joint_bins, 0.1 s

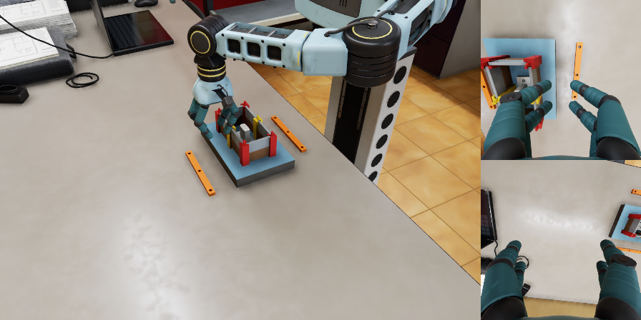R joints 102 82 -79 116 -78 109 126, 382 -360 313, 0 0 -100, 0 100 0, 112, tips 19 -66 131, 19 66 131, -19 66 131, -19 -66 131. L joints 81 21 -89 85 -99 86 55, 496 43 131, 2 0 -100, 98 -17 2, 26, tips 19 21 131, 19 -21 131, -19 -21 131, -19 21 131. Torso joints 674. Camera 869 690 680, -42 -62 -66, -82 58 -2

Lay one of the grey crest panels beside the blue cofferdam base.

128 128 128 128 128 128 128 255 128 128 128 128 128 128 128 128 128 128 128 128 127 137 127 149 126 128 140 60 128 128 128 128 128 128 128 128 128 128 128 128 128
